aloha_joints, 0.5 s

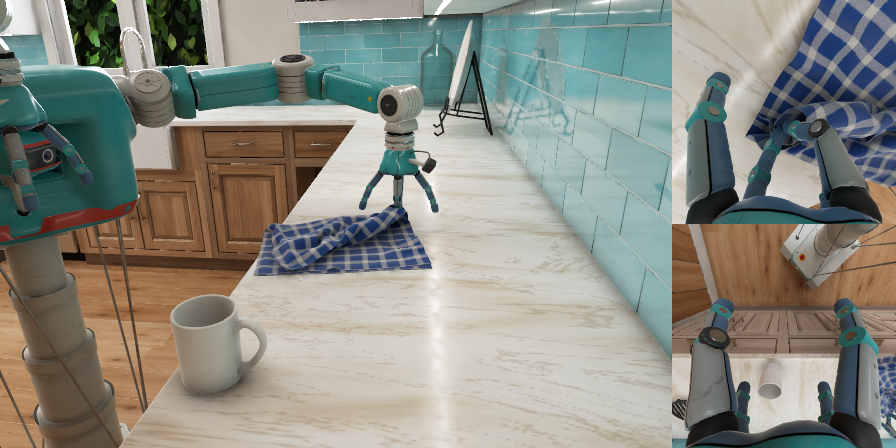R joints 106 28 -69 84 107 -97 -10, 418 1 233, 0 0 -100, 0 100 0, 126, tips 0 -73 123, 72 0 123, 0 72 123, -72 0 123. L joints 48 90 -56 70 -81 82 -55, 413 647 58, -1 0 -100, 69 -73 0, 0, tips 0 8 122, 75 0 122, 0 -4 124, -75 0 122. Torso joints 478. Camera 1141 -23 401, -77 53 -36, 58 81 -3
[0.845, 1.573, -0.982, 1.222, -1.411, 1.425, -0.960, 0.00, 0.000, 0.008, 0.122, 0.075, 0.000, 0.122, 0.000, -0.004, 0.124, -0.075, 0.000, 0.122, 1.852, 0.482, -1.213, 1.460, 1.867, -1.697, -0.174, 1.00, 0.000, -0.073, 0.123, 0.072, 0.000, 0.123, 0.000, 0.072, 0.123, -0.072, 0.000, 0.123, 0.478]

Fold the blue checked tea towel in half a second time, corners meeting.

[0.809, 1.599, -0.985, 1.151, -1.380, 1.413, -0.903, 0.00, 0.000, -0.012, 0.108, 0.075, 0.000, 0.122, 0.000, 0.027, 0.095, -0.075, 0.000, 0.122, 1.852, 0.482, -1.213, 1.460, 1.867, -1.697, -0.174, 1.00, 0.000, -0.073, 0.123, 0.072, 0.000, 0.123, 0.000, 0.072, 0.123, -0.072, 0.000, 0.123, 0.478]
